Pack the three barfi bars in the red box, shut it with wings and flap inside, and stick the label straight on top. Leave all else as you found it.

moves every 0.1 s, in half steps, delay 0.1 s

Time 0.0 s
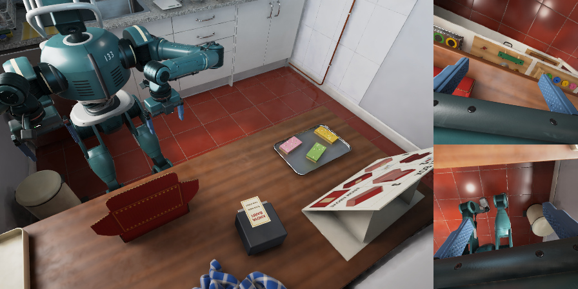C548 R379641371502600498424500435110e314621353 L456661411502600498579500562110e497621472

hold
E510498
E535494
E569489
E599484
E615481
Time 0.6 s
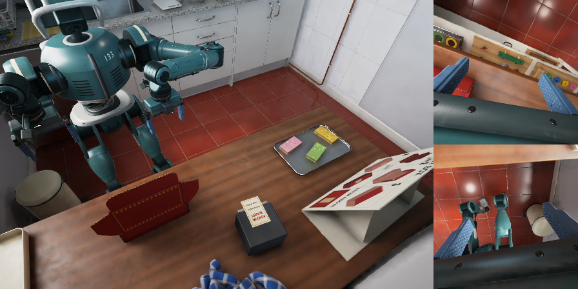C548 R379641371502600498424500435110e314621353 L456661411502600498579500562110e497621472

E611481
E589485
E555490
hold
hold
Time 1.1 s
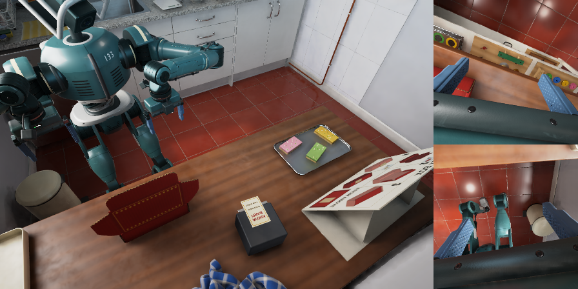C548 R379641371502600498424500435110e314621353 L456661411502600498579500562110e497621472

hold
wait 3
E500504
E500522
E500551
E500582
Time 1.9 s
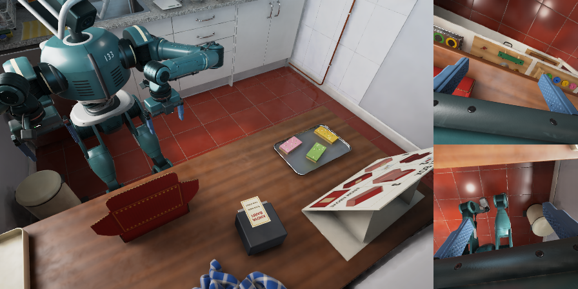C548 R379641371502600498424500435110e314621353 L456661411502600498579500562110e497621472

E500600
E500597
E500574
hold
hold
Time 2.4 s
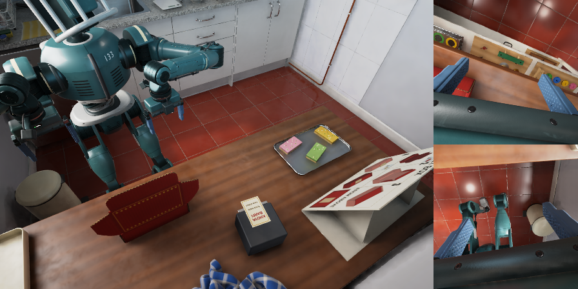C548 R379641371502600498424500435110e314621353 L456661411502600498579500562110e497621472

hold
hold
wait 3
E501491
E503467
E506435
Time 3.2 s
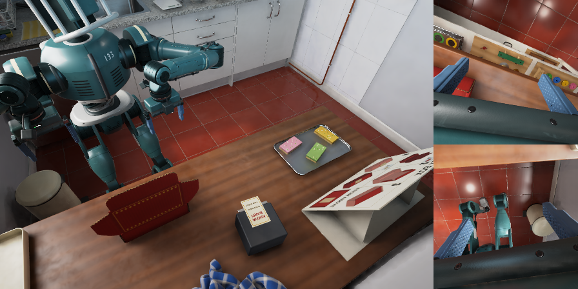C548 R379641371502600498424500435110e314621353 L456661411502600498579500562110e497621472

E509406
E510394
E509403
E506432
hold
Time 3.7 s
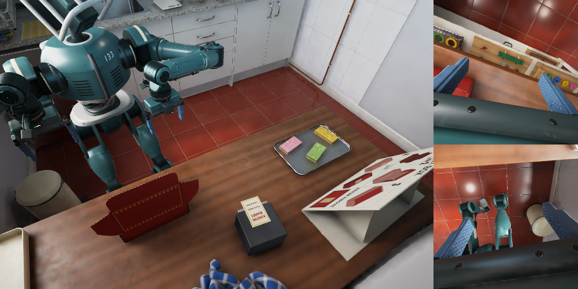C548 R379641371502600498424500435110e314621353 L456661411502600498579500562110e497621472

hold
hold
hold
hold
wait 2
B501502497
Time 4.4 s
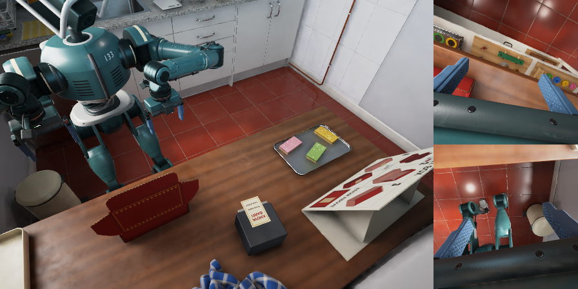C548 R379641371502600498424500435110e314621353 L456661411502600498579500562110e497621472

B503507491
B507514482
B510520474
B512525467
B514530462
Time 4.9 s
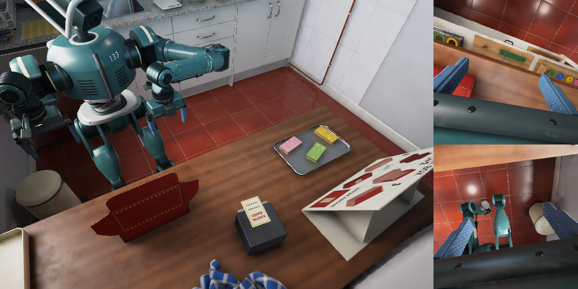C548 R380641372502600498419500441110e314621359 L460661407502600498583500556110e505621465

B516533458
B518534455
B518534454
B517533455
B515531459
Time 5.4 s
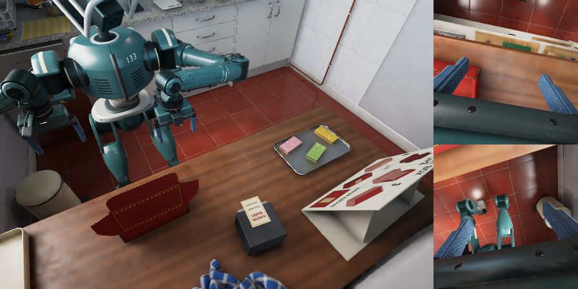C548 R384641375501600497411500455110e316621373 L468661396501600498591500541110e522621446

B514528463
B512524469
B509519476
B506512484
B502505493
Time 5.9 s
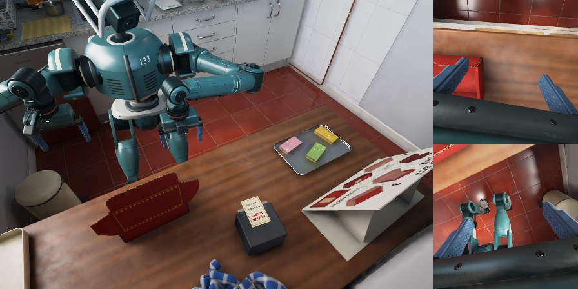C548 R386641377501600497406500465110e319621382 L472661388501600498595500531110e531621432

hold
hold
hold
hold
hold
hold
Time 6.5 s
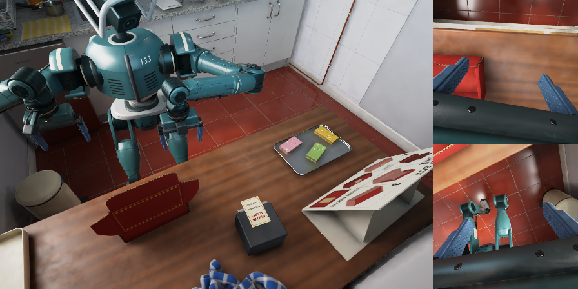C548 R386641377501600497406500465110e319621382 L472661389501600498595500532110e531621432

L510500504500496500500
L521500510500492500497e515488522
L538500519500484500500
L556500527500474500497
L570502533500468500500
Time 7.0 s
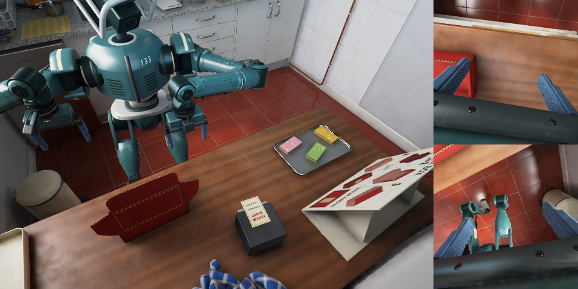C548 R386641377501600497406500465110e319621382 L479661392501600498591500542104e536620440

L577502534500466500497
L581500533500464500500
L584500530500462500497
L583500529501464499500
L581500530501464499497
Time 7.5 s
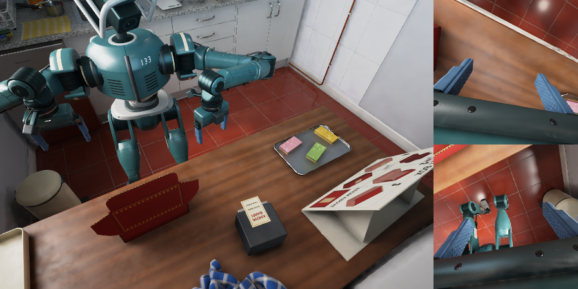C548 R386641377501600497406500465110e319621382 L501661401502600498572500570098e546623459

L581502527500464500500
L582504524500462500496e513500565
L577506523500462500500
L573508524501464499497
L573508521501464499500
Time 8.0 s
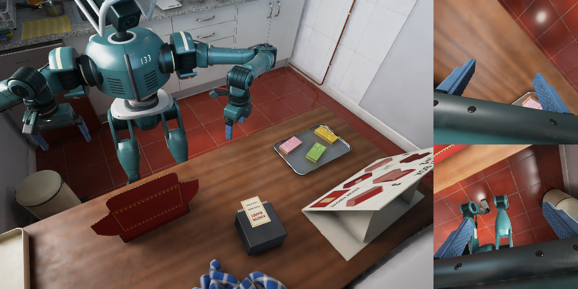C548 R386641377501600497406500465110e319620382 L523662408502600499544500590088e549624476

L572506520500464500497
L570508518500464500500
L569510517500464500497
L568512516500464500500
L568512516500464497497
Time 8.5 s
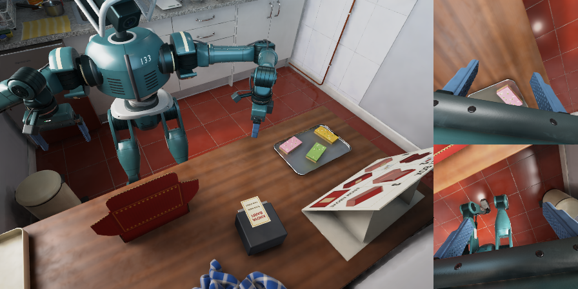C548 R386641377501600497406500465110e319620382 L544665414502600500508500600079e549625486

L568512516500462497500
L566510514500462500497
L566512511500464500500
L563512508500464500497
L562514507500464500500
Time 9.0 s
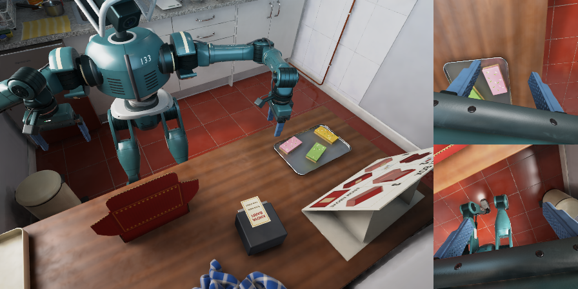C548 R386641377501600497406500465110e319620382 L560668417502600501477500597073e549626490

L561514506499464499497
L561522506500464497500
L558534505501464499497
L552550502500468500500
L544556499499472499500
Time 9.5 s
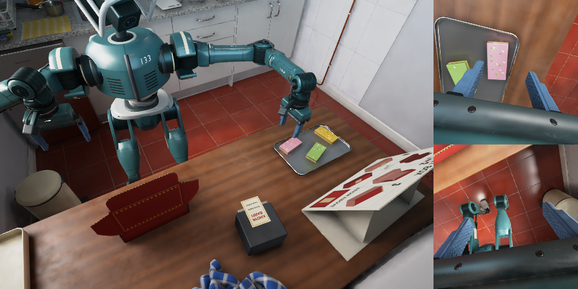C548 R386641377501600497406500465110e319620382 L576678419501600501445499584067e549627488

L530546499499480499500
L518530499500488500500
L510514499500494500500
L503504500500498500503
hold
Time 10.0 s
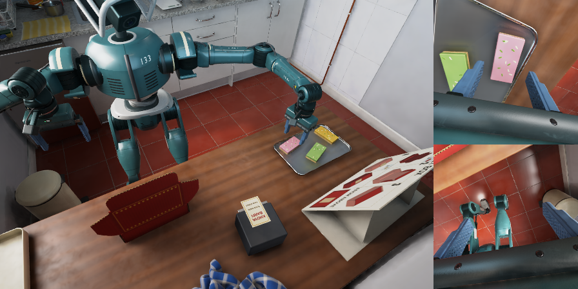C548 R386641377501600497406500465110e319620382 L580683419501600502438499579070e549628487

hold
L499500499500500500496
hold
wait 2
L501502501
L501508501500500500491
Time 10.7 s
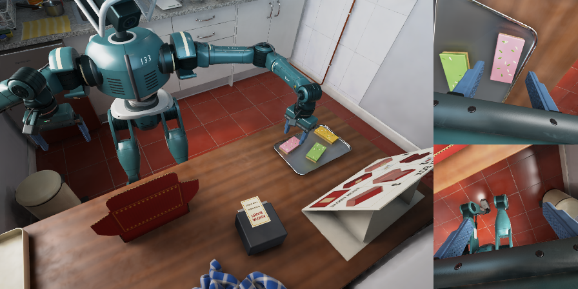C548 R386641377501600497406500465110e319620382 L580683419501600502438499579066e549628487

L500520503
L500530503500500500496
L501532501
L501532501
L500530500
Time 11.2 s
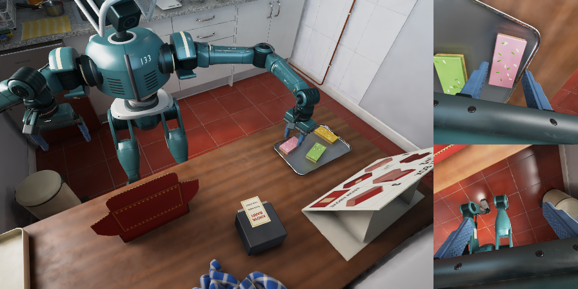C548 R386641377501600497406500465110e319620382 L580689419501600502438499579053e549629487

L501530501
L500522500
L500514500
L499506499
hold
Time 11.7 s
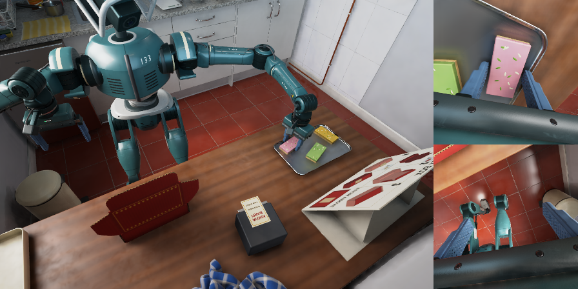C548 R386641377501600497406500465110e319620382 L580695419501600502438499579053e549630487

L499504499500498500500
hold
hold
L499504499499500499497
hold
hold
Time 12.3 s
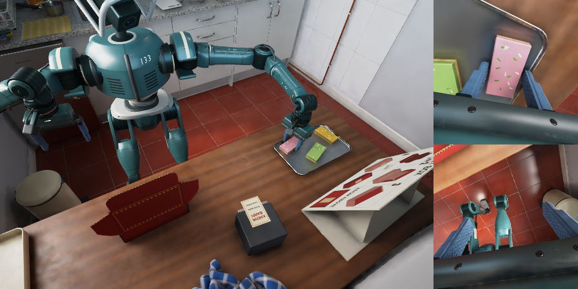C548 R386641377501600497406500465110e319620382 L580695419502600502438499578051e549630487

L500506497499500501497
hold
L500504497499500499497
L500504497499500499500
L503504497497500500497
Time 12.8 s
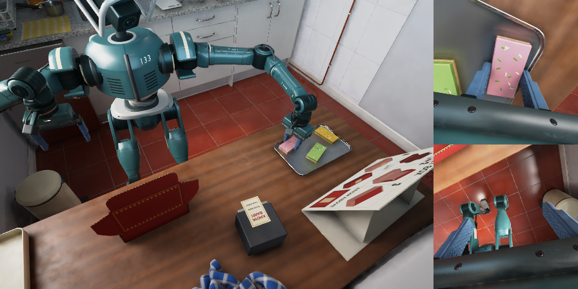C548 R386641377501600497406500465110e319620382 L580695419502600503438499578046e549630487

hold
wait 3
L500500497
L500494497
L497480497
L496466498
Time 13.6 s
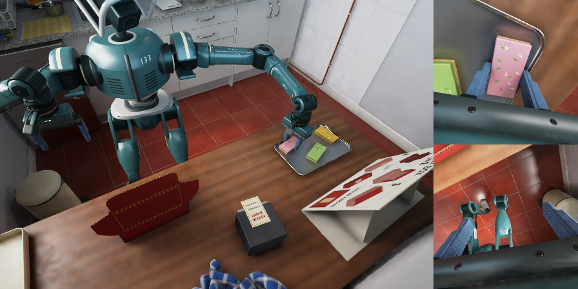C548 R386641377501600497406500465110e319620382 L580694419501600502438499578046e549630487

L490454498500506500500
L483448497500512500500
L462440486500522500500
L440436475500530500500
Re501500501 L424442464500534500500e502486482
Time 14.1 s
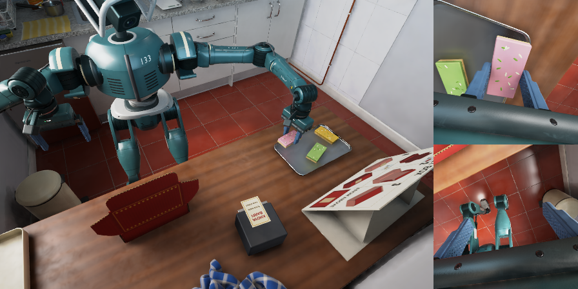C548 R386641377501600497406500465110e319620382 L574681417502600501447500585046e549628488

L422456462500536500500
L426474463500536500500
L430490467501536501500
L433496467501536501500
L434496466500536500500
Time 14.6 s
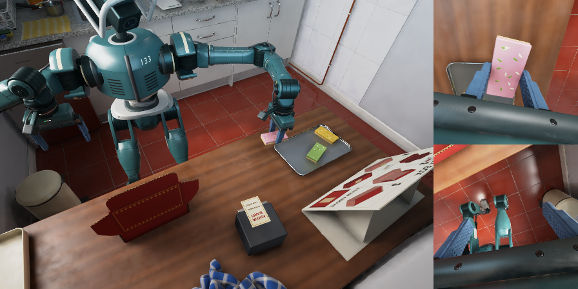C548 R386641377501600497406500465110e319620382 L552672406502600501481500598046e549626480

L437496466500536500500
L437496466500534500500
L437496466499534501500
L436496465499536501500
Re500500500 L437498466500536500500e492492455
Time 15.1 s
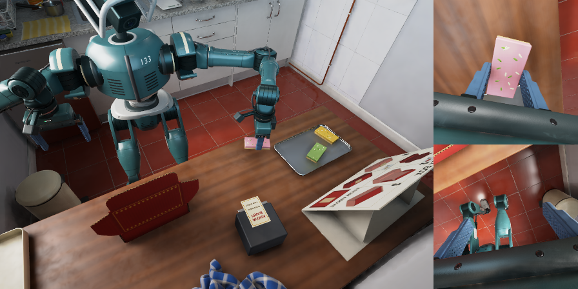C548 R386641377501600497406500465110e319620382 L537671398502600500511500599046e548627470

L437500466500536500500
L438498465500536500500
L438498465501534501500
L438498465501534501500
L437498466499536501500
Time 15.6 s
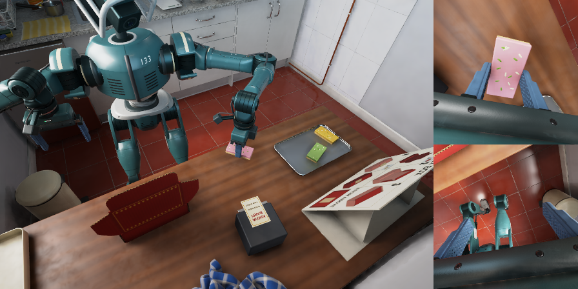C548 R386641377501600497406500465110e319620382 L520671388502600500543499590046e545626456

L433498465499536501500
L433498462500536500500
L432500460500536500500
L430500459500536500500
L430498459500534500500
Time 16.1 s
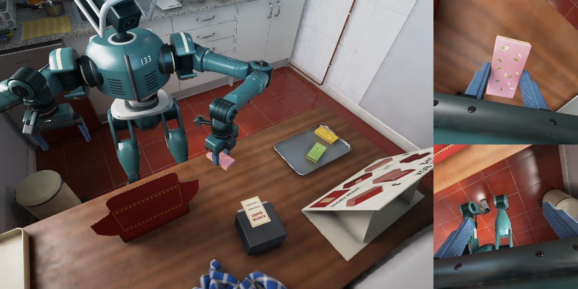C548 R386641377501600497406500465110e319620382 L500671377502600499573500569046e537626441

L429498460499532501500
L424500459497526500500e455490441
Re501504499 L420502457499518499500
L417502454500510500500
L413504453500506500500
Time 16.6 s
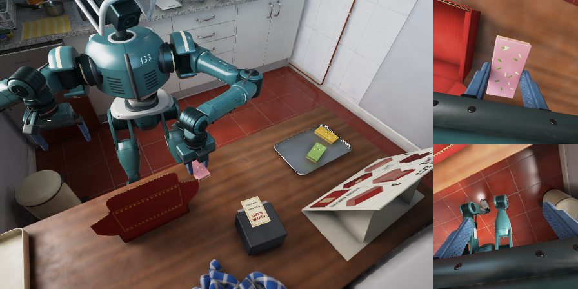C548 R386641377501600497406500465110e319621382 L479671365501600499585499552046e524625425

L411502450499506501500
L409506451499506501500
L412506451500506500500
L416504453
L422504456497502500500
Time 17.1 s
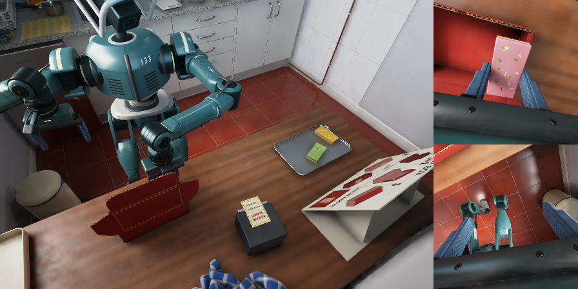C548 R386641377501600497406500465110e319621382 L455673352501600499588499548046e502624411

L426508457
L430512459
L433512462
L443512466
L453510471
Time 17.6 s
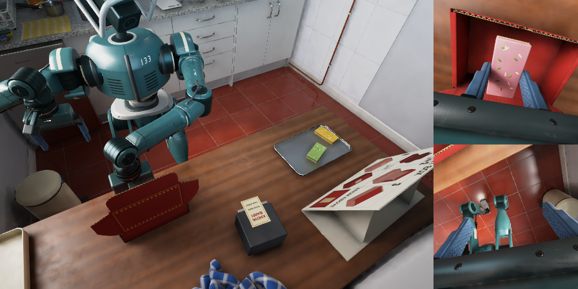C548 R386641377501600497406500465110e319621382 L438675343501600498588500548046e480624405

L469508480
L482504490
L493502496
hold
hold
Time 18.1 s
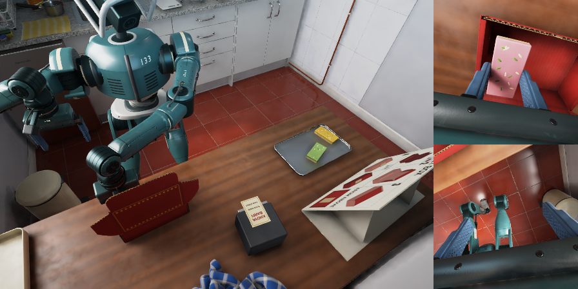C548 R386641377501600497406500465110e319621382 L432677339501600498588500548046e472624404

hold
L500504500
L501512501
L503524500
L504534499
L504542499
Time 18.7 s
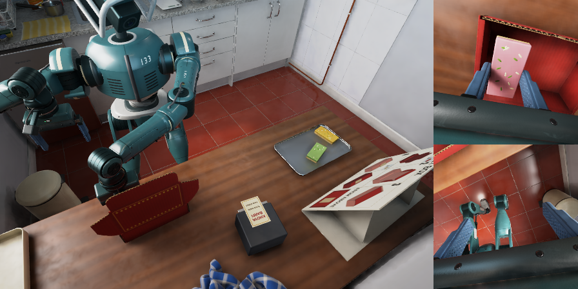C548 R386641377501600497406500465110e319621382 L432681339501600498588500548046e472627404

L503544500
L504544502
L504542502
L501532501
L499522501
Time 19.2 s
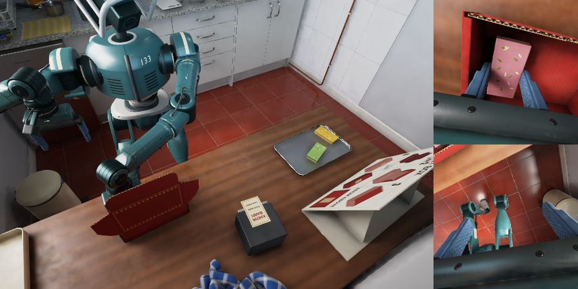C548 R386641377501600497406500465110e319621382 L433692339501600498588500548046e473632404

L499514499
hold
L500502500
hold
hold
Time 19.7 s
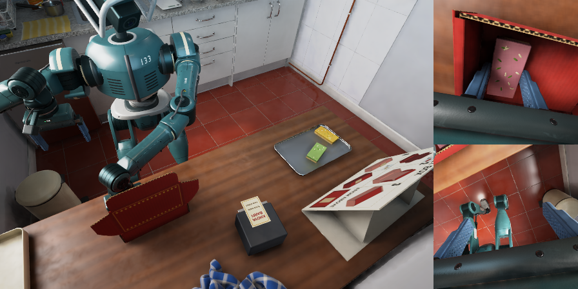C548 R386641377501600497406500465110e319621382 L433695339501600498588500548046e473633404

hold
L500500500501500499505
hold
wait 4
L500494500
L500486500
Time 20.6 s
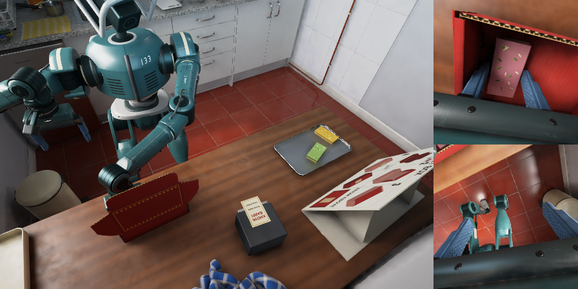C548 R386641377501600497406500465110e319621382 L433695339502600498588499548051e472633404

L499474501
L499464501
L497456500
L499454499
L500456500
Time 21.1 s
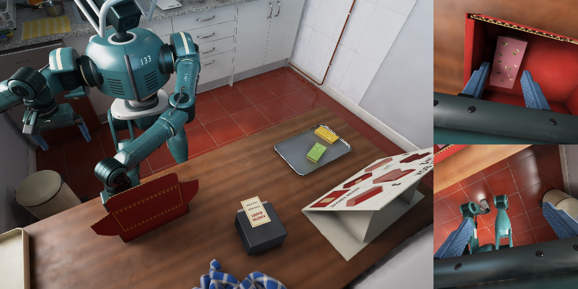C548 R386641377501600497406500465110e319621382 L433686339502600498588499548051e472628404

L501460504500500500504
L510466507
L525470515
L552474534
L577476548
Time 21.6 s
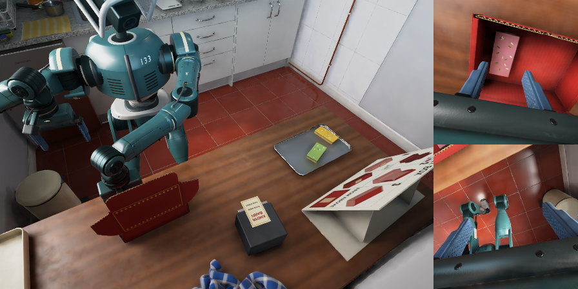C548 R386641377501600497406500465110e319621382 L436676342502600498588499548055e482624405

L591480554
L592484556501500501500
L588490551501498501500
L585494548503496500500
L584496547503494500500
